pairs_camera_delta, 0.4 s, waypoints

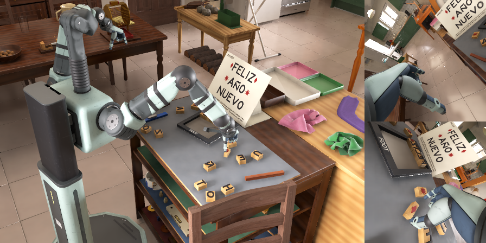R 203 104 1729, 0 83 55, 42 -50 76, 36, tips 12 6 104, 13 73 105, 5 36 63, -8 34 55. L -323 -388 1981, -1 83 55, -70 39 -59, 60, tips 13 11 103, 13 -88 104, 5 -37 62, -8 -34 55. Base. Camera 1108, 0 -83 -55

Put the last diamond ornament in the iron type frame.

R: position x=-1 y=+28 z=+14 rotation rx=-0.1 ry=-0.1 rz=+0.2 grip=+1 thumb thumb_x=+0 thumb_y=+0 thumb_z=+0 index index_x=+0 index_y=+0 index_z=+0 middle middle_x=+0 middle_y=+0 middle_z=+0 ring ring_x=+0 ring_y=+0 ring_z=+0 | L: position x=-1 y=+0 z=+0 rotation rx=+0.0 ry=+0.0 rz=+0.0 grip=+1 thumb thumb_x=+0 thumb_y=+0 thumb_z=+0 index index_x=+0 index_y=-1 index_z=+0 middle middle_x=+0 middle_y=+0 middle_z=+0 ring ring_x=+0 ring_y=+0 ring_z=+0 | base forward=+0 left=+0 turn_left=+0.0
